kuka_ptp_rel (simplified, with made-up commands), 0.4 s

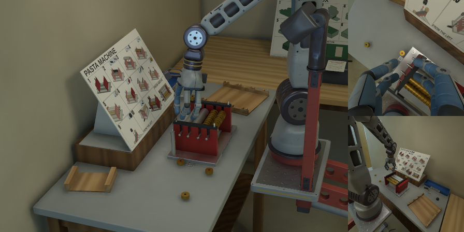R joints -19 -6 133 13 44 62, 643 153 170, 11 20 -97, 62 -78 -9, 31, tips 18 -24 147, 18 24 146, -18 24 147, -18 -24 147. Torso joints 302. Base. Camera 100 1615 976, 33 -82 -46, -94 -35 -5

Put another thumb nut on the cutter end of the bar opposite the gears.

PTP_REL {A1 -9.98, A2 2.53, A3 1.90, A4 7.69, A5 -7.23, A6 -13.11}
GRIP(32.2)
